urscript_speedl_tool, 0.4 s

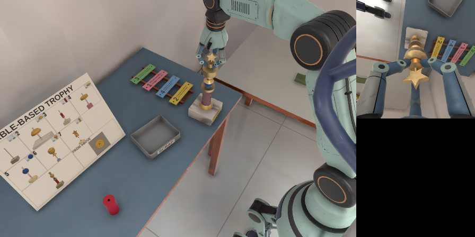R 119 683 781, 0 100 0, -63 0 78, 22, tips 0 -19 146, 16 10 145, -17 9 145. Base. Camera 976, 0 79 61, 100 0 0

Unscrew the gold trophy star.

speedl(in_tool([0.000, 0.000, 0.000, 0.00, 0.00, -2.10]), a=5)
rq_move(241)
set_thumb([0.000, 0.000, 0.000])
set_index([0.000, 0.000, 0.000])
set_middle([0.000, 0.000, 0.000])
set_base([0.000, 0.000, 0.000])
